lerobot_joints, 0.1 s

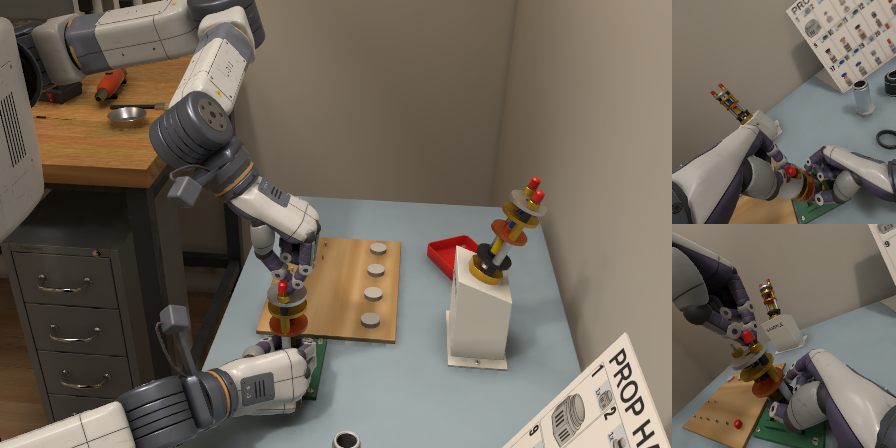R joints 22 50 -41 106 95 -16 26, 540 -108 865, 6 93 -36, 99 -1 12, 8, tips 22 29 124, 17 62 125, 6 43 72, -10 40 65, -21 39 58. L joints 103 2 -100 92 64 -81 94, 541 -114 966, 3 0 -100, -100 0 -3, 0, tips 9 -48 119, 18 -48 122, 7 -45 63, -11 -43 56, -22 -42 51. Torso joints 630. Base. Camera 677 -841 1475, -9 86 -50, 99 11 1
{"right_j1.pos": 21.5, "right_j2.pos": 50.4, "right_j3.pos": -40.9, "right_j4.pos": 106.2, "right_j5.pos": 95.2, "right_j6.pos": -15.6, "right_j7.pos": 26.4, "right_grip.pos": 9, "right_thumb_x.pos": 21.5, "right_thumb_y.pos": 29.4, "right_thumb_z.pos": 124.0, "right_index_x.pos": 17.1, "right_index_y.pos": 62.0, "right_index_z.pos": 124.7, "right_middle_x.pos": 5.8, "right_middle_y.pos": 43.4, "right_middle_z.pos": 72.1, "right_ring_x.pos": -10.2, "right_ring_y.pos": 40.1, "right_ring_z.pos": 64.6, "right_little_x.pos": -21.0, "right_little_y.pos": 38.9, "right_little_z.pos": 58.1, "left_j1.pos": 103.1, "left_j2.pos": 1.8, "left_j3.pos": -99.6, "left_j4.pos": 91.7, "left_j5.pos": 64.0, "left_j6.pos": -81.2, "left_j7.pos": 94.4, "left_grip.pos": 0, "left_thumb_x.pos": 9.0, "left_thumb_y.pos": -48.3, "left_thumb_z.pos": 119.2, "left_index_x.pos": 17.8, "left_index_y.pos": -48.5, "left_index_z.pos": 122.3, "left_middle_x.pos": 6.7, "left_middle_y.pos": -44.9, "left_middle_z.pos": 63.0, "left_ring_x.pos": -10.6, "left_ring_y.pos": -43.2, "left_ring_z.pos": 55.8, "left_little_x.pos": -21.7, "left_little_y.pos": -41.6, "left_little_z.pos": 51.2, "t1.pos": 630.3, "forward.pos": 0.0, "left.pos": 0.0, "turn_left.pos": 0.0}

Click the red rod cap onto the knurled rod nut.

{"right_j1.pos": 21.5, "right_j2.pos": 49.9, "right_j3.pos": -41.6, "right_j4.pos": 105.1, "right_j5.pos": 95.0, "right_j6.pos": -16.4, "right_j7.pos": 26.1, "right_grip.pos": 9, "right_thumb_x.pos": 14.8, "right_thumb_y.pos": 29.6, "right_thumb_z.pos": 123.9, "right_index_x.pos": 15.0, "right_index_y.pos": 63.4, "right_index_z.pos": 125.1, "right_middle_x.pos": 6.2, "right_middle_y.pos": 43.4, "right_middle_z.pos": 71.9, "right_ring_x.pos": -10.3, "right_ring_y.pos": 40.2, "right_ring_z.pos": 64.3, "right_little_x.pos": -21.0, "right_little_y.pos": 39.3, "right_little_z.pos": 57.6, "left_j1.pos": 102.7, "left_j2.pos": 1.2, "left_j3.pos": -99.8, "left_j4.pos": 91.1, "left_j5.pos": 64.1, "left_j6.pos": -80.9, "left_j7.pos": 94.1, "left_grip.pos": 0, "left_thumb_x.pos": 15.1, "left_thumb_y.pos": -41.8, "left_thumb_z.pos": 124.2, "left_index_x.pos": 15.7, "left_index_y.pos": -58.4, "left_index_z.pos": 125.2, "left_middle_x.pos": 5.8, "left_middle_y.pos": -43.9, "left_middle_z.pos": 74.8, "left_ring_x.pos": -9.6, "left_ring_y.pos": -40.3, "left_ring_z.pos": 65.7, "left_little_x.pos": -20.8, "left_little_y.pos": -38.7, "left_little_z.pos": 60.1, "t1.pos": 629.2, "forward.pos": -0.1, "left.pos": 0.0, "turn_left.pos": 0.0}
